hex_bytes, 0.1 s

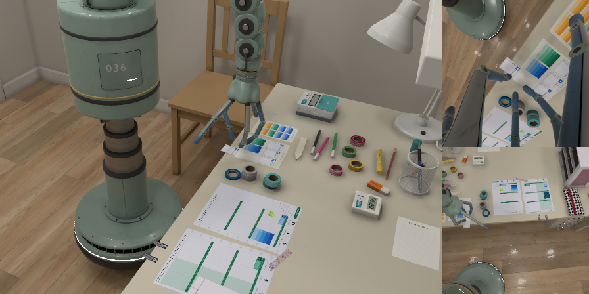R 86 756 1093, -4 99 -11, 74 -4 -67, 35, tips 0 -24 191, 138 -45 165, 14 19 191, -14 19 191, -138 -45 165. Camera 807, 3 58 81, 100 -4 0

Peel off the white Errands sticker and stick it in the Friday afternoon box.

7EF7EF800851849889D4E80083A80D8008008007ED7DE80D8237D5801800800800
